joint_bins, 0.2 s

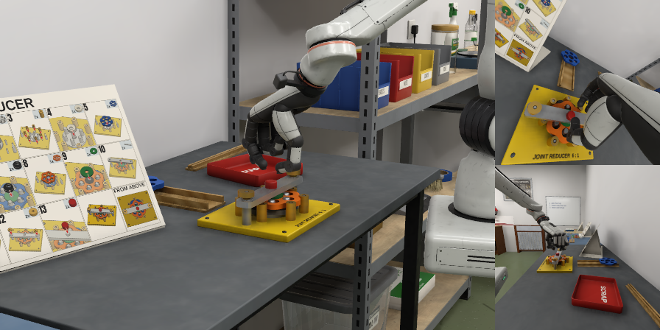R joints -31 -7 129 -61 60 78, 490 131 96, -1 0 -100, 81 -58 -1, 16, tips 24 40 155, 24 93 157, 9 62 105, -14 57 94, -30 56 85. Torso joints 450. Base. Camera 159 1693 501, 23 -94 -24, -97 -24 0

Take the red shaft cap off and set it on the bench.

128 134 133 124 119 140 31 128 128 128 128 128 128 128 128 128 128 128 128 128 128 128 128 128 128 128
